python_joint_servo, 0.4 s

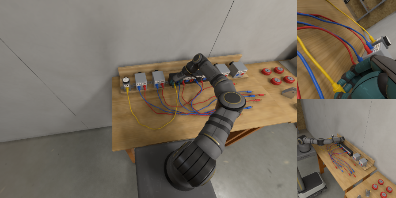R joints 57 84 77 62 -41 78 -99, 542 -110 907, 12 1 -99, -5 100 0, 8, tips 13 31 103, 20 51 106, 6 50 105. Torso joints 592. Base. Head -9 55. Camera 11 147 1553, 57 -9 -82, -15 -99 0
arm.servo_j([0.999, 1.467, 1.350, 1.081, -0.710, 1.360, -1.725])
arm.gripper.move(0.008)
arm.move_thumb(0.013, 0.031, 0.103)
arm.move_index(0.020, 0.051, 0.106)
arm.move_middle(0.006, 0.050, 0.105)
torso.move(0.592)
base.move(0.000, 0.000, 0.000)
head.move(-0.151, 0.958)

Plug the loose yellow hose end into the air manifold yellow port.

arm.servo_j([0.934, 1.479, 1.346, 0.976, -0.706, 1.390, -1.747])
arm.gripper.move(0.000)
arm.move_thumb(0.015, 0.049, 0.096)
arm.move_index(0.018, 0.041, 0.102)
arm.move_middle(0.005, 0.040, 0.101)
head.move(-0.150, 0.958)
